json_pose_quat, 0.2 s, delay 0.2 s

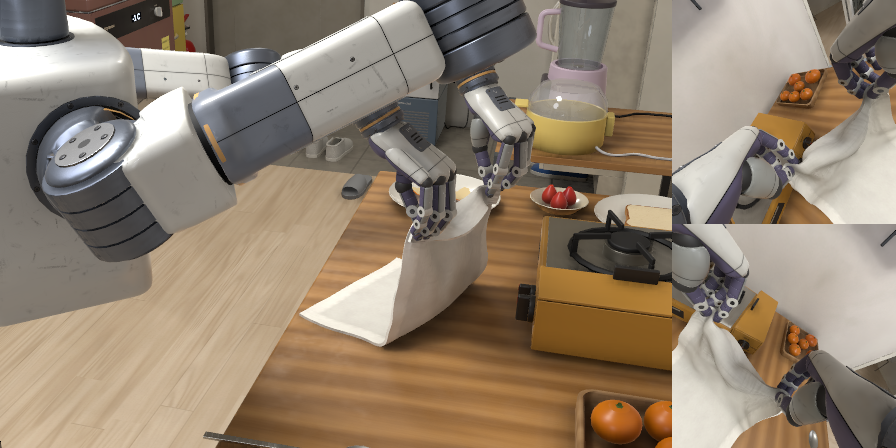R 486 -96 193, -1 0 -100, 58 -82 -1, 0, tips 16 45 121, 18 61 126, 4 58 125, -12 53 122, -27 54 109. L 652 -31 199, 0 1 -100, -20 98 1, 0, tips 19 -46 122, 31 -57 126, 4 -53 125, -12 -49 122, -27 -50 109. Base. Camera -77 -894 643, 43 80 -42, 88 -47 2
{"right": {"position": [0.486, -0.096, 0.193], "rotation": [0.002, -0.953, -0.303, 0.006], "gripper": 0.000, "thumb": [0.016, 0.045, 0.121], "index": [0.018, 0.061, 0.126], "middle": [0.004, 0.058, 0.125], "ring": [-0.012, 0.053, 0.122], "little": [-0.027, 0.054, 0.109]}, "left": {"position": [0.652, -0.031, 0.199], "rotation": [0.001, 0.099, -0.995, -0.004], "gripper": 0.000, "thumb": [0.019, -0.046, 0.122], "index": [0.031, -0.057, 0.126], "middle": [0.004, -0.053, 0.125], "ring": [-0.012, -0.049, 0.122], "little": [-0.027, -0.050, 0.109]}, "base": [0.000, 0.000, 0.000]}

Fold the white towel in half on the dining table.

{"right": {"position": [0.465, -0.065, 0.111], "rotation": [0.003, -0.956, -0.295, 0.005], "thumb": [0.019, 0.068, 0.109], "index": [0.020, 0.039, 0.117], "middle": [0.005, 0.048, 0.120]}, "left": {"position": [0.636, -0.003, 0.112], "rotation": [-0.001, 0.092, -0.996, -0.001], "thumb": [0.019, -0.072, 0.108], "index": [0.020, -0.037, 0.117], "middle": [0.004, -0.046, 0.121]}}
